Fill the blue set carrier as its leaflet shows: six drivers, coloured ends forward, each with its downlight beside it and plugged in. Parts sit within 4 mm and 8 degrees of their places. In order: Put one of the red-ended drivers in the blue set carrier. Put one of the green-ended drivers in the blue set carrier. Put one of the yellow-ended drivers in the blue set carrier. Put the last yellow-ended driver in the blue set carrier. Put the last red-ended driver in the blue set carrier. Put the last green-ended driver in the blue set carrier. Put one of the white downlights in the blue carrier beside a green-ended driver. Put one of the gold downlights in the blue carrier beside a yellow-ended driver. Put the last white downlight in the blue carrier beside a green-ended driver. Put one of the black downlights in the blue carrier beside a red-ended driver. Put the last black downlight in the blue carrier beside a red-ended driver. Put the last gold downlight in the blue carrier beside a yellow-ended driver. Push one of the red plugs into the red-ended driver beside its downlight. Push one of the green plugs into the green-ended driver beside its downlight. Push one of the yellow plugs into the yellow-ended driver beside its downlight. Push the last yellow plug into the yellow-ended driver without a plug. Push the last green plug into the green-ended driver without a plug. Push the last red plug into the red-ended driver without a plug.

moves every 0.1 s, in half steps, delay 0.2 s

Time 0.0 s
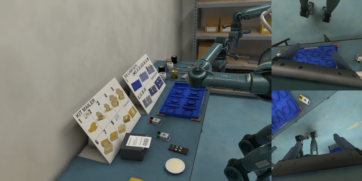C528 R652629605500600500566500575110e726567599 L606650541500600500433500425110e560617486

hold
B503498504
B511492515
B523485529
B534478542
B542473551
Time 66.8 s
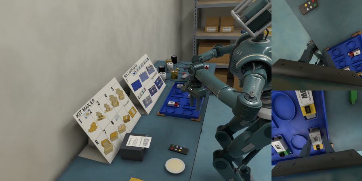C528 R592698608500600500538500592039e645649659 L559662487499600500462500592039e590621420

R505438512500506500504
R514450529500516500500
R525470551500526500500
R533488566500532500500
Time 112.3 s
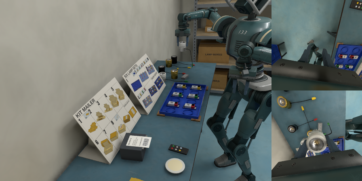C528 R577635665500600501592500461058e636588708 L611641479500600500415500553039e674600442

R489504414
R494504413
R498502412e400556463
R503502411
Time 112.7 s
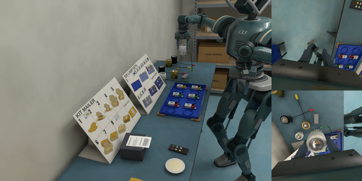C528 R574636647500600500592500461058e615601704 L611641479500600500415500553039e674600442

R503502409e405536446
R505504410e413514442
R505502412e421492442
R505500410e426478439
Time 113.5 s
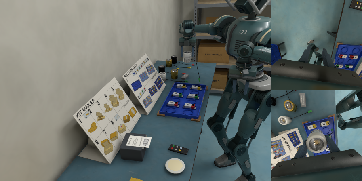C528 R576637611500600501592500461058e583604683 L611641479500600500415500553039e674600442

R505500412
R508504415498498499500e459494417
R512506416
R516506421
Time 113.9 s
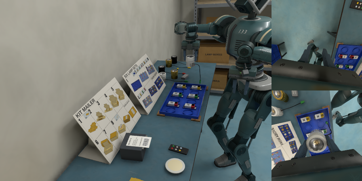C528 R577638590500600501592500461058e570599661 L611641479500600500415500553039e674599442

R518506422
R519508426
R522514431499498502500
R521518442
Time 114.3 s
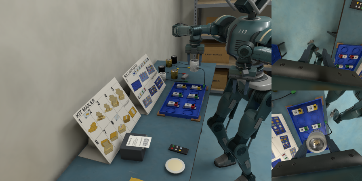C528 R580639575501600500593500462058e566599648 L611641479500600500415500553039e674599442

R519524449
R516530459
R513534470
R509540482
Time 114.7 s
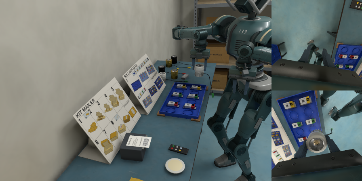C528 R585644561500600500593500463058e564601631 L611641479500600500415500553039e674599442

R507544490498498499500
R503546497
R500546500
R497548503
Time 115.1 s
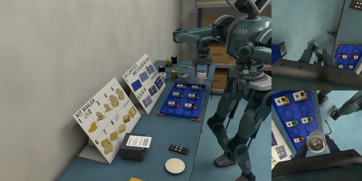C528 R586653557500600500593500464058e564606629 L611641479500600500415500553039e674599442

R493548504
R488548505
R484546506
R481544507
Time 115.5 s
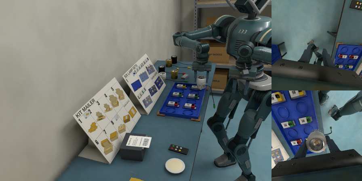C528 R585663558500600500593500464058e565611631 L611641479500600500415500553039e675599442

R479542508
R476540510
R476538510
R476538512
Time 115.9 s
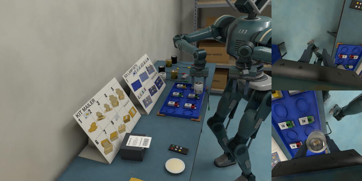C528 R581673559500600500593500464058e566615634 L611641479500600500415500553039e675599442

R476534510
R479528508
R483524508
R488518505
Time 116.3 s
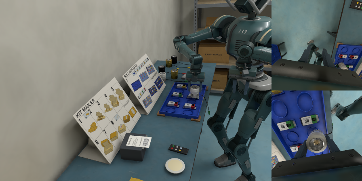C528 R576681562500600500593500464058e567618636 L611641479500600500415500553039e675599442

R491514504
R493508502
R498504501
R499502502
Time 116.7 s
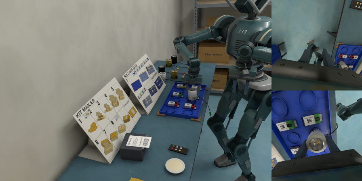C528 R574684563500600500593500464058e567620637 L611641479500600500415500553039e675599442

hold
hold
hold
hold
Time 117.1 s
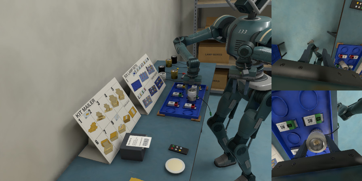C528 R573685563500600500593500464058e567620638 L611641479500600500415500553039e675599442

R499502498502500501500
R499506498
R498512499
R496514499501502498500
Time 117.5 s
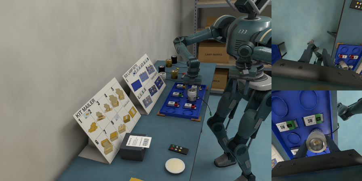C528 R573685563500600500593500464058e567620637 L611641479500600500415500553039e674599442

R496514499
R499514498
R501514498
R500514500
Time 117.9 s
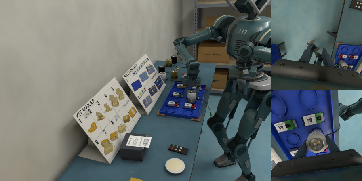C528 R573688562501600501593500463058e567622636 L611641479500600500415500553039e674599442

R500510500
R500506500
hold
hold
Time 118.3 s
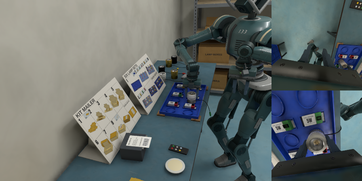C528 R573691562501600501593500463058e568623636 L611641479500600500415500553039e674599442

hold
hold
hold
R500502500500500500514
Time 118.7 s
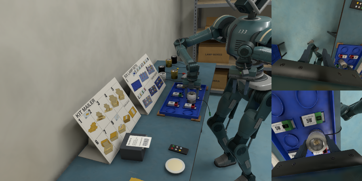C528 R573691562500600501593500463058e568623636 L611641479500600500415500553039e674599442

R500502500500500500510
hold
hold
hold
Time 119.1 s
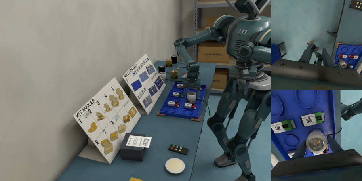C528 R573691562500600501593500463068e568623636 L611641479500600500415500553039e675599442

hold
R500486500
R500470500500500500505
R498450499
R499438504500498500505
R499440518500492500500
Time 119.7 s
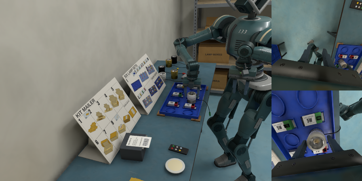C528 R573687562500600501593500463074e567620637 L611641479500600500415500553039e675599442

R500456537502486501500
R499476560500476500500
R499488577500468500500
R498496585501464498500
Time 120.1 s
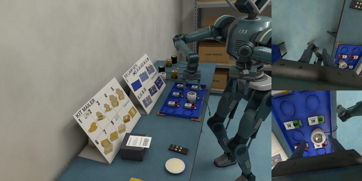C528 R573676567500600501595500470076e567614644 L611641479500600500415500553039e675599442

R498496585501462498500
R496496584500464500500
R496496584500464500500
R496498584502464501500
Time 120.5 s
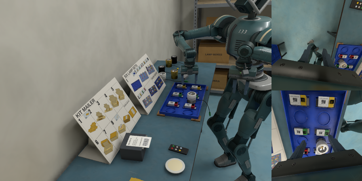C528 R572675585500600500600500496076e572611662 L611641479500600500415500553039e675599442

R498498587502462501500
R498496585500464500500
R496496584501464498500
R496496584501464498500
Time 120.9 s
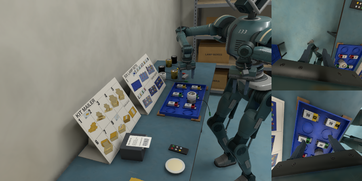C528 R572674603499600500597500523076e581608680 L611641479500600500415500553039e675599442

R495498584500464500500
R491498583500462500500
R487500582502462501500
R484500579502462501500
